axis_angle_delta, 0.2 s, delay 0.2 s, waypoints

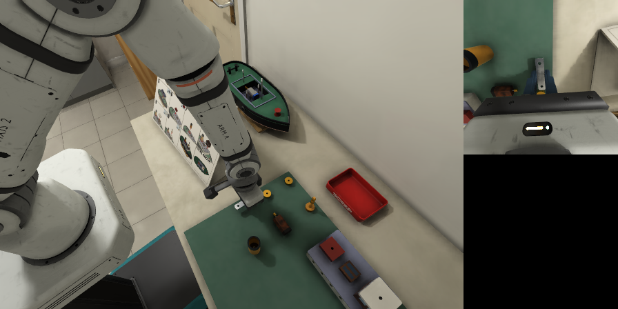R 451 -159 48, 0 1 -100, 11 99 1, 15. Base. Camera 307 -386 675, 28 50 -82, 79 -60 -10

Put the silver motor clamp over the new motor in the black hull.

position: 5.3 0.3 1.6; rotation: -0.38 -0.83 -0.40 0.2; gripper: 0.9
base: 0.0 0.0 0.0
